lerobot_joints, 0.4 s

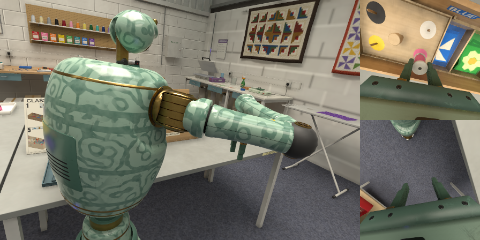R joints 81 72 -74 121 124 -114 -48, 397 -332 1001, 0 0 -100, 71 71 0, 59. L joints 80 28 -72 58 -143 110 60, 610 255 933, 0 0 -100, 93 -38 0, 34. Torso joints 340. Base. Camera -379 -535 1368, 80 52 -31, 57 -82 10
{"right_j1.pos": 81.0, "right_j2.pos": 71.6, "right_j3.pos": -73.8, "right_j4.pos": 121.2, "right_j5.pos": 124.0, "right_j6.pos": -114.4, "right_j7.pos": -48.5, "right_grip.pos": 54, "left_j1.pos": 80.3, "left_j2.pos": 28.2, "left_j3.pos": -72.0, "left_j4.pos": 58.2, "left_j5.pos": -143.1, "left_j6.pos": 110.2, "left_j7.pos": 59.8, "left_grip.pos": 31, "t1.pos": 340.3, "forward.pos": 0.0, "left.pos": 0.0, "turn_left.pos": 0.0}

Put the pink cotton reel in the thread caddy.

{"right_j1.pos": 81.0, "right_j2.pos": 71.6, "right_j3.pos": -73.8, "right_j4.pos": 121.2, "right_j5.pos": 124.0, "right_j6.pos": -114.4, "right_j7.pos": -48.5, "right_grip.pos": 54, "left_j1.pos": 79.9, "left_j2.pos": 27.7, "left_j3.pos": -72.0, "left_j4.pos": 57.6, "left_j5.pos": -143.1, "left_j6.pos": 109.6, "left_j7.pos": 60.0, "left_grip.pos": 0, "t1.pos": 340.3, "forward.pos": 0.0, "left.pos": 0.0, "turn_left.pos": 0.0}
